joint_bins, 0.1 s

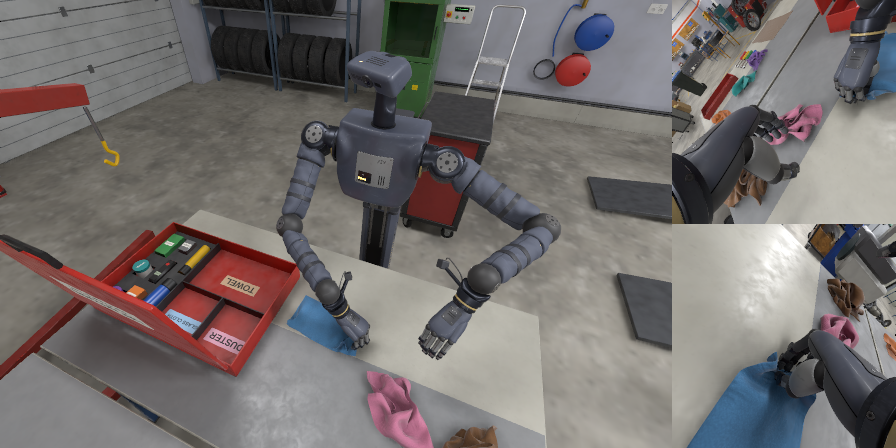R joints 44 5 -61 70 59 -63 -36, 504 96 14, -1 -5 -100, 11 99 -5, 3, tips 16 39 122, 21 55 124, 4 60 124, -13 56 122, -28 58 109. L joints 40 70 -43 109 73 -57 3, 519 316 183, 1 0 -100, -87 50 -1, 50, tips 15 -15 125, 21 -79 126, 4 -79 126, -13 -80 122, -28 -82 110. Torso joints 768. Base. Camera 1011 229 982, -69 -28 -67, -38 92 1

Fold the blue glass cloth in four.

128 129 128 129 128 128 128 0 128 128 128 128 128 128 128 128 128 128 127 128 128 127 128 128 128 128 128 128 128 128 133 128 128 128 128 128 128 128 128 128 128 128 128 128 128 128 128 128 128 128
